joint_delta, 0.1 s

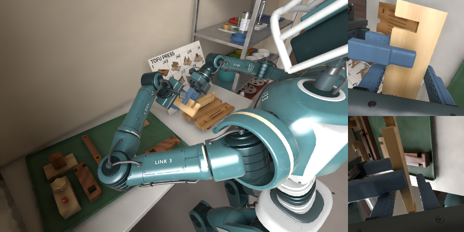R joints 75 24 -70 105 -86 64 -109, 402 88 993, -6 71 -71, 6 -70 -71, 34. L joints 60 52 -50 114 -79 72 -120, 427 100 993, 6 -70 -71, -6 71 -70, 59. Torso joints 350. Base. Camera -54 525 1448, 59 -48 -64, -61 -79 3

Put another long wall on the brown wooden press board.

R500500500500500500500466 L500500500500500500500490 B500500500
